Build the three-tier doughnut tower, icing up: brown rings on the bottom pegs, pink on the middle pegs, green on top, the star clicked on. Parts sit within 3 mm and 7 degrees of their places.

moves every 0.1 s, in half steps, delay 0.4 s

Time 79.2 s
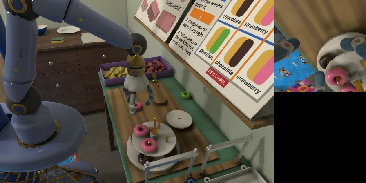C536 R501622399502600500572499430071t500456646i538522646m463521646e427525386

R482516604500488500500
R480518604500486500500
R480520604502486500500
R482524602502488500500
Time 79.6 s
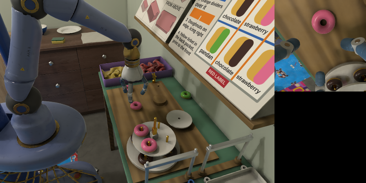C536 R496626421501600500578499437071t500456646i538522646m463521646e430526392

R486528597500490500500
R487534579500490500500
R490540558502492500500
R494534531502496500500
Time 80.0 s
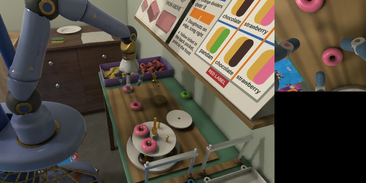C536 R492630444501600499584499445071t500456646i538522646m463521646e434529400

R498526512
R498514502
hold
hold
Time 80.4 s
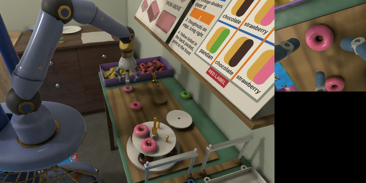C536 R489637461500600499587499451071t500456646i538522646m463521646e440535410

hold
R502514500
R502528500
R500530500500498500500
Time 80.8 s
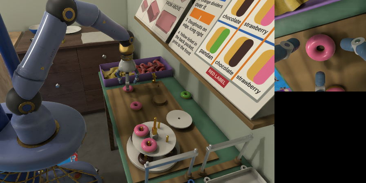C536 R489641463500600499588499452071t500456646i538522646m463521646e441536411

R500524500e514510500
R500514500
hold
hold
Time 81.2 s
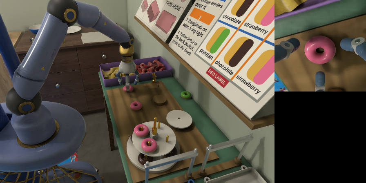C536 R489644463500600499588499452071t500456646i538522646m463521646e442538412

Rt500502500i498499500m502499500
Rt500508500i493496500m507496500
Rt500512500i490494500m510494500
R500500500t500512500i490494500m509495500
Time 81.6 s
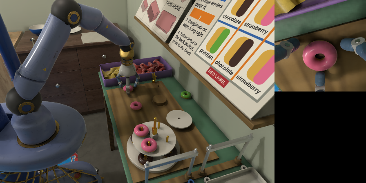C536 R489647463501600499588499453071t500456646i538522646m463521646e444539412

Rt500503500i496498500m504498500
Rt500506498i490495497m509495497
Rt500511496i485491494m515491494
Rt500512496i484491494m516491494
R500498500
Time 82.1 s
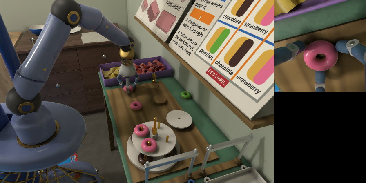C536 R489647463501600499588499453052t500466646i530517646m471517646e444539412

R500492500
R500482498
R504466487
R508452475500498500500
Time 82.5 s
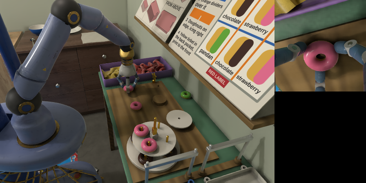C536 R489647463501600499588499453049t500468646i528516646m472516645e444539412

R519448449500496500500
R529450423500494502500
R535456408500492502500
R539460404500490500500
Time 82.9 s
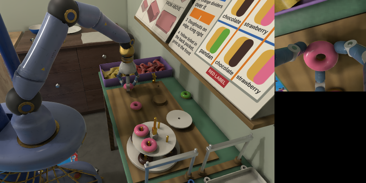C536 R490642461501600500588499453049t500468646i528516646m472516645e443537411

R539466404498490500500
R538472402498492500500
R538472400498492500500
R538470398498492500500
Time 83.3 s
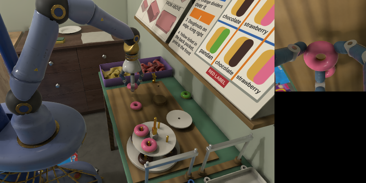C536 R496632444501600501591500458049t500468646i528516646m472516645e439532401

R540472399500492500500
R540472399500492500500
R538474400498490500500
R538478400498490500500
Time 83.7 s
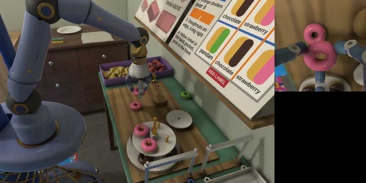C536 R505625423501600500593500464049t500468646i528516646m472516645e437529392

R538482400498492500500
R536488402498492500500
R532502415500494500500
R525514432500494500500
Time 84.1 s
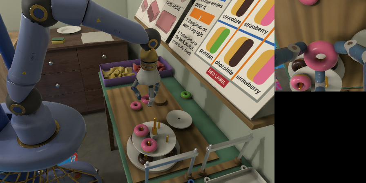C536 R513619401500600500596500471049t500468646i528516646m472516645e438529386

R516522457i484494495m515491495
R508522483
R501514496
hold
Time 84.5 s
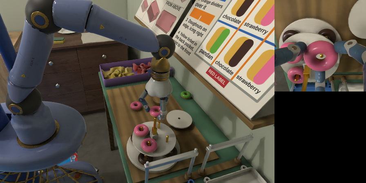C536 R521618381500600501597500476049t500468646i528516646m472516645e443531379

hold
hold
R500508502498500498500
R500520502497500496500
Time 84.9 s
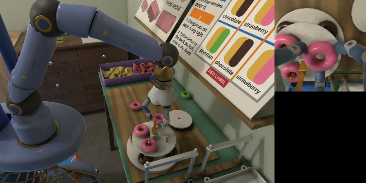C536 R522622377500600500597500477049t500468646i528516646m471516646e446533377

R498530502
R500532500
R502528500
R502520500i486492495m516491494
R500510500
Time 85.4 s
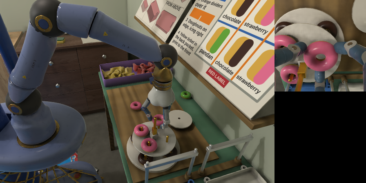C536 R522624377501600499597499477049t500468646i528516646m471516646e446533378

hold
hold
hold
Rt500506499i492496498m508496498
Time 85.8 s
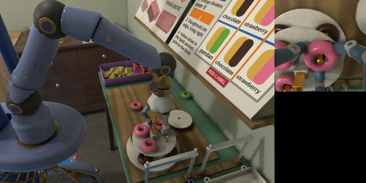C536 R522630377501600499597498477049t500468646i528516646m471516646e448534378

Rt500501500i499500500m501500500
Rt500499500i501500500m499500500
Rt500498500i501501500m499501500
Rt500498500i502501500m498501500
Rt500497500i502501500m498501500
Rt500492500i508505500m493504500
Rt500488500i511506500m490506500
Ri509506500
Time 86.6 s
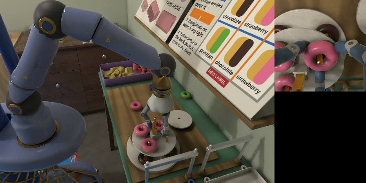C536 R522630377502600499597498477053t500466646i530517646m469517646e448534378

Rt500494500
Rm498502500
Ri501501500
R502496500t500499500
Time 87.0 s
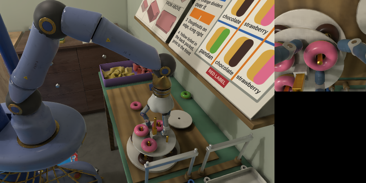C536 R522630377502600499597498477067t500458646i536520646m464520646e448534378

R502488500i501500500m499502500
R500474502
R499460506m499501500
R493458519500502502500
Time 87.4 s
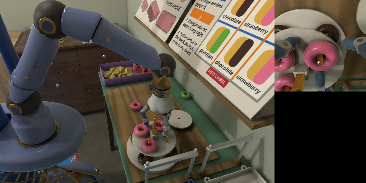C536 R522630377502600499597498477078t500453646i541524646m459523646e448534378

R483468539501504504500
R475480562501508506500
R465494580503510510500
R460508587504512512500
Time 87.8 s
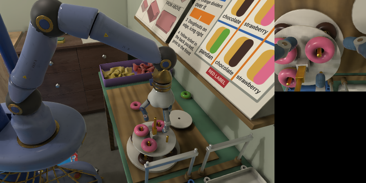C536 R522624378502600499597498477080t500452646i541524646m459524646e446533378

R458522587506514511500
R458530589506514511500
R458532587506514511500
R458534585506514511500
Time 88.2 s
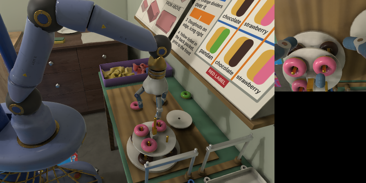C536 R516621393496600501596504471080t500452646i541524646m458524646e443531382

R459538583505512509500
R462542574505510509500
R468540557505508507500
R475534538503506506500
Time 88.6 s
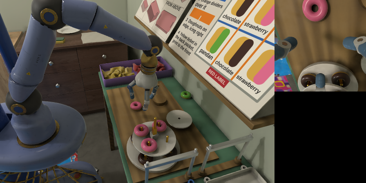C536 R507627412489599505591512461080t500452646i541524646m458524646e443532387

R487528520
R493520509502502500500
hold
hold
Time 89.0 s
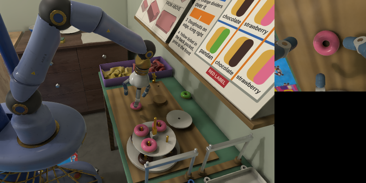C536 R499636426483598508587519455080t500452646i541524646m458524646e445533392

hold
hold
R498518500500500502500
R494534501
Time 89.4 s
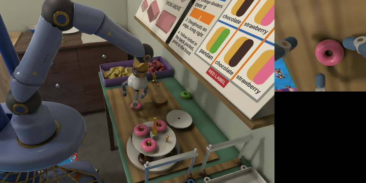C536 R497639428483598509586520454080t500452646i541524646m458524646e446534393

R494536501
R494526499500498500500
R496514499
hold
hold
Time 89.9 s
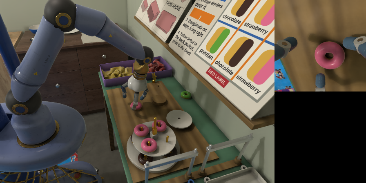C536 R497643428482598509586521454080t500452646i541524646m458524646e448536394

hold
Ri491495500m509494500
Ri490495500
Ri490495500m509494500
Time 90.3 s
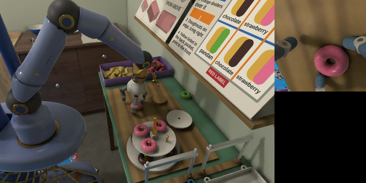C536 R496647428482598509587521454080t500452646i541524646m458524646e449536394

Ri491495500m509495500
Ri491495500m509496500
Ri490496499
Ri488497498
Ri485498497
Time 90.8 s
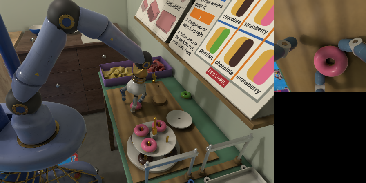C536 R496647428482598509587521454070t500452646i535520647m465519646e449536394

Ri483499496
Ri482501496
hold
hold
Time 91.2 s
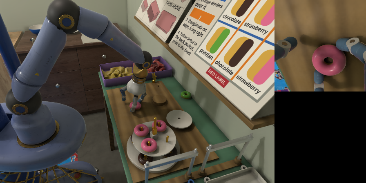C536 R496647428482598509587521454067t500452646i534517648m465517648e449536394

hold
hold
R502502500
hold
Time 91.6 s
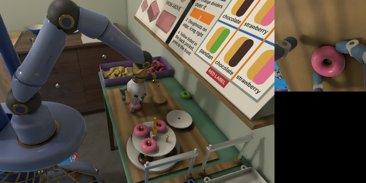C536 R496647428482598509587521454067t500452646i530519647m462516648e449536394

hold
hold
R500496500
R500490500
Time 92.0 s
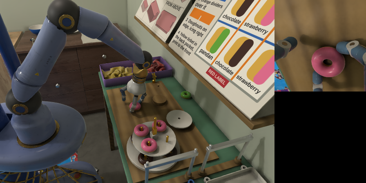C536 R496647428482598509587521454067t500452646i529520647m462516648e449537394

R502474498
R503456495502496500500
R507442489502484498500
R511438480503474495500
R515446476503468493500
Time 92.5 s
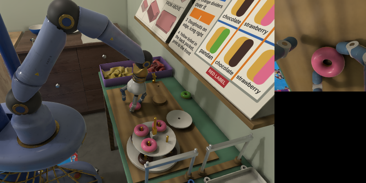C536 R496646428482598509587521454067t500452646i529520647m461516648e449536394

R516458473503466493500
R518468471503464493500
R520472471503464493500
R518474471503464493500
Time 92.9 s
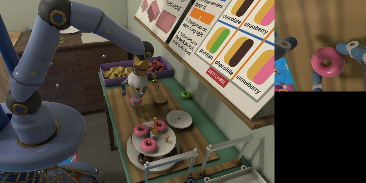C536 R498635426483598509591519464067t500452646i529521647m461516648e444533391

R518478473501464494500
R518480471501462494500
R518482471501462494500
R518482473501464492500
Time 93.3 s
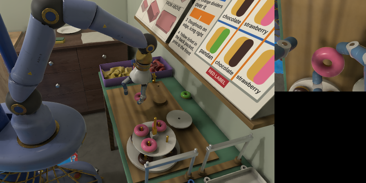C536 R502627420486599507598515490067t500452646i529521647m461516648e442531388

R520484473501464494500
R518484473501464494500
R520486471501464494500
R518484471499464494500
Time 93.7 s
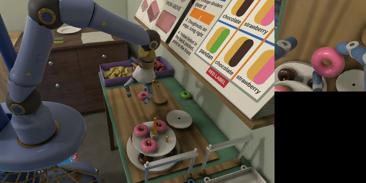C536 R506622413489599506598510518067t500452646i529521647m461516648e441531386

R518484471499462494500
R520484471499462494500
R520486473499464494500
R518488473499464496500
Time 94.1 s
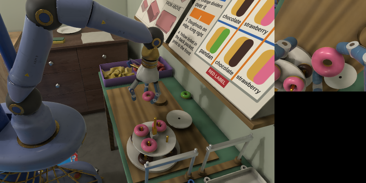C536 R510619407493600504590505544067t500452646i529521647m461516648e441531383

R518488473497464496500
R518488471497464494500
R518488473499464494500
R516488471497462494500
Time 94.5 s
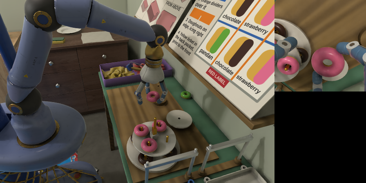C536 R515616401496600502574501568067t500452646i529521647m461516648e442531381

R516488471497462496500
R516488471497464496500
R516488471497464496500
R516490471495464495500
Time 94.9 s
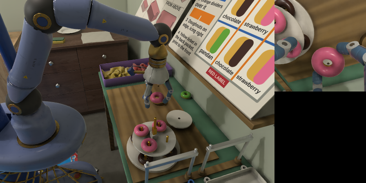C536 R519613395499600501552500585067t500452646i529521647m461516648e442531378

R518490469495462495500
R518490469495462497500
R516490473495464497500
R516490473495464497500
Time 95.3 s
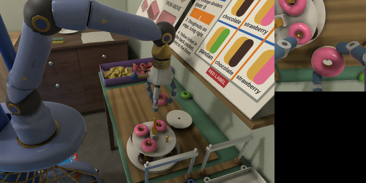C536 R522611388502600499527501596067t500452646i529521647m461516648e443532376

R514492474495464497500
R514494474495464497500
R514494472493464497500
R514496470493464497500
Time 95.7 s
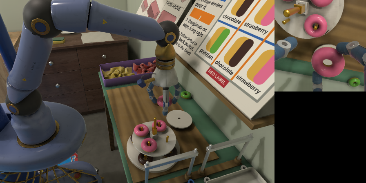C536 R526609382506600497498503600067t500452646i529521647m461516648e444532373

R512496470493464497500
R510496470493462497500e501504478
R510498468493464497500e501504478
R507504467493464497500
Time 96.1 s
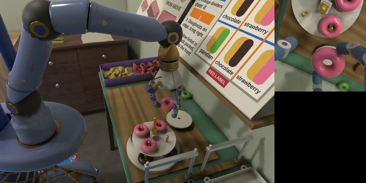C536 R530607376509599495471507595067t500452646i529521647m461516648e444533371

R506506469492464499500
R504510469492464499500
R502516469492464497500
R498524470492464497500
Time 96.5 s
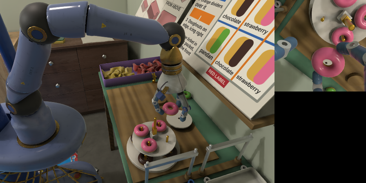C536 R533607369512599493446512583067t500452646i529521647m461516648e444534367

R496528474494468499500
R498522484496482499500
R497508494498494498500
hold
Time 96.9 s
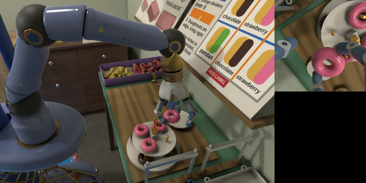C536 R534609363516598491426517565067t500452646i529521647m461516648e443534364

hold
R499520494498494500500
R497540490498488500500
R497538492498490500500
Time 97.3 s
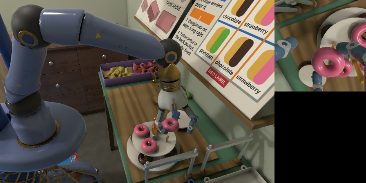C536 R533613359518598491417520552067t500452646i529521647m461516648e442534362

R498524498
R498512500
hold
hold
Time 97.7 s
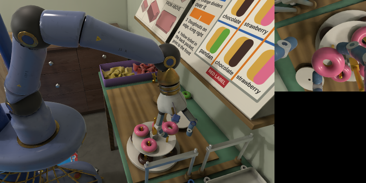C536 R533617358518598490415521548067t500452646i529521647m461516648e443535361

hold
hold
R494502499500500498500
R490508497497498496500
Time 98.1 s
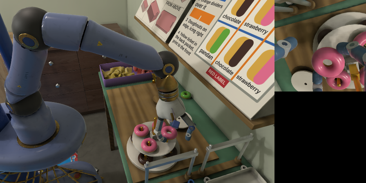C536 R533621358518598490414521546067t500452646i529521647m461516648e443535360

R492520497
R498532498
R500536500
R498528500
R498516500
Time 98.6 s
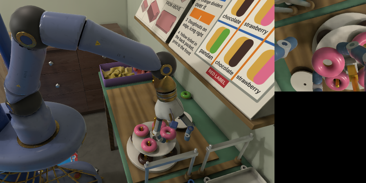C536 R532622357520597490414522546067t500452646i529521647m461516648e442534361

hold
hold
hold
hold
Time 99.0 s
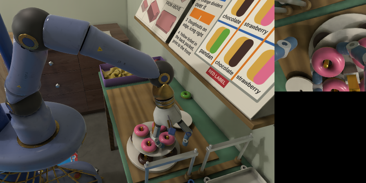C536 R531628357520597489414523545067t500452646i529521647m461516648e444535360

R504500497
R506500497
hold
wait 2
R500500500i500498500m506500499
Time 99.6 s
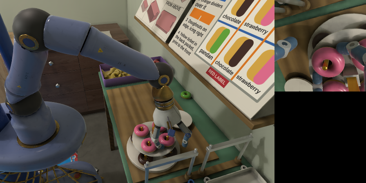C536 R531629357520597489414523545067t500452646i529521647m461516648e444536360

Ri499500500m501500500
Rt500499500i501501500m499501500
R500498500t500498500m498501500
R500492500t500497500i501502500m498501500
R500486500t500496500i502502500m498502500
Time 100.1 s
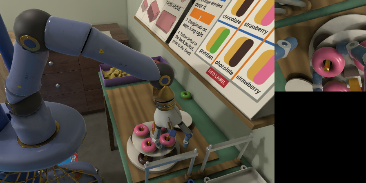C536 R532629357520597489414523545068t500452646i529520647m461516648e444536359

R500478500t500496500i508503499m495506499
R500476500t500499500i510503499m497506499
R500482500t500502500m499505499
Rt500504500i505501500m501503499
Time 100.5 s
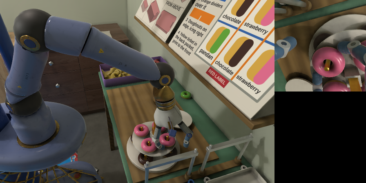C536 R532629357520597489414523545072t500450646i531522647m459517648e444536360

Rt500504500i502500500m502502499
Ri501499500
R500498502t500498500i504501500m498502500
R507486507500500498500t500491500i508504500m492505500
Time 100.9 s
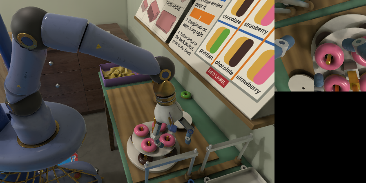C536 R532625357520597489414523545082t500448646i539525647m456522647e443535360

R516472516497498494500t500486500i513507500m487507500
R529468536495496491500t500483500i515509500m485509500
R542470557492494485500t500484500i516509500m484509500
R549480576489494481500t500482500i516509500m484509500
R549490588487494478500t500486500i513508499m487508499
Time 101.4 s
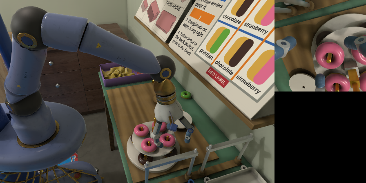C536 R532623357521597489414523545086t500449646i544526647m456525647e443535360

R540506597488496473500
R531518601490498473500t500496500m497502500
R522532596490502475500
R518546586493506479500
